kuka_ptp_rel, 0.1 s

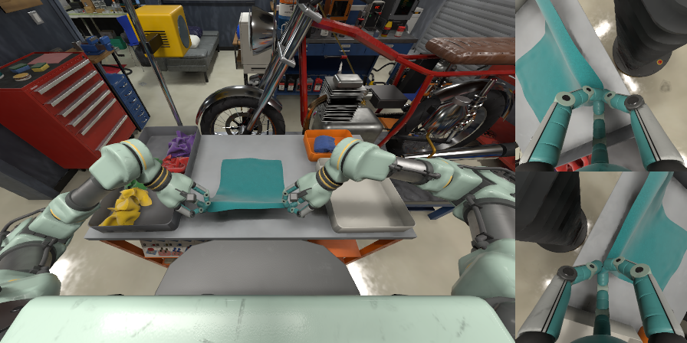R joints 64 49 -73 137 106 -90 110, 337 -102 1050, -2 42 -91, 100 2 -1, 4, tips 0 -6 146, 11 6 145, -8 8 146. L joints 35 50 -34 135 122 -115 104, 337 167 1048, -2 -45 -89, -100 4 0, 0, tips 0 5 146, 7 0 141, -7 -9 145. Torso joints 504. Base. Head 0 52. Camera 100 0 1532, 61 0 -79, 0 -100 0

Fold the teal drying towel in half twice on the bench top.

R: PTP_REL {A1 1.74, A2 0.08, A3 0.55, A4 -1.63, A5 3.49, A6 -0.22, A7 -0.96}
R: GRIP(16.7)
L: PTP_REL {A1 2.87, A2 0.05, A3 -0.94, A4 -1.99, A5 3.35, A6 -0.43, A7 0.73}
L: GRIP(13.3)
